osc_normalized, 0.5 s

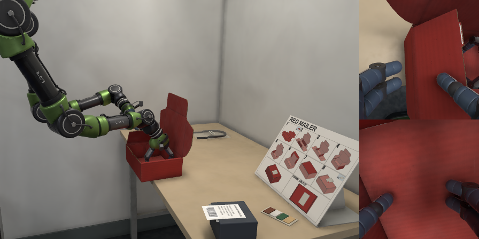R 606 -13 19, 0 0 -100, -100 8 0, 66, tips 0 -42 146, 12 41 147, -12 41 147. L 570 164 140, 49 -28 -82, -10 -96 26, 44, tips 0 31 145, 12 -30 146, -12 -29 146. Base. Camera 234 -1253 553, 34 91 -24, 94 -35 2

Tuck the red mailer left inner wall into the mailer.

[0.000, 0.000, 0.000, 0.000, 0.000, 0.000, -0.11, 0.000, 0.000, 0.000, 0.000, 0.000, 0.000, 0.000, 0.000, 0.000, -0.001, -0.035, -0.023, 0.061, 0.066, 0.038, 0.23, 0.000, 0.000, 0.000, 0.000, 0.000, 0.000, 0.000, 0.000, 0.000, 0.000, 0.000, 0.000]
